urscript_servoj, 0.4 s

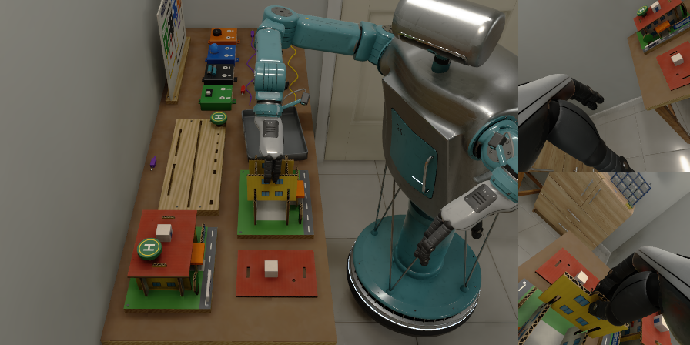R joints 121 26 -91 94 98 -53 2, 579 9 177, 6 6 -100, 41 91 8, 1, tips 16 38 124, 22 54 125, 4 55 125. L joints 52 92 15 125 98 -99 35, 412 390 292, 0 0 -100, -100 0 0, 96, tips 15 12 123, 21 -106 124, 4 -106 125. Torso joints 131. Base. Camera 915 749 981, -27 -66 -70, -92 38 -1
servoj([2.1048, 0.4608, -1.5837, 1.6338, 1.7158, -0.9195, 0.0404]) # right
rq_move(252) # right
set_thumb([0.016, 0.038, 0.124]) # right
set_index([0.022, 0.054, 0.125]) # right
set_middle([0.004, 0.055, 0.125]) # right
servoj([0.9007, 1.6046, 0.2636, 2.1733, 1.7164, -1.7210, 0.6192]) # left
rq_move(0) # left
set_thumb([0.015, 0.012, 0.123]) # left
set_index([0.021, -0.106, 0.124]) # left
set_middle([0.004, -0.106, 0.125]) # left
set_torso([0.131])
set_base([0.000, 0.000, 0.0000])

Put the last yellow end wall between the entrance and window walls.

servoj([2.0561, 0.4673, -1.6063, 1.6563, 1.6600, -0.8768, 0.0552]) # right
rq_move(255) # right
set_thumb([0.018, 0.054, 0.118]) # right
set_index([0.020, 0.043, 0.121]) # right
set_middle([0.004, 0.050, 0.122]) # right
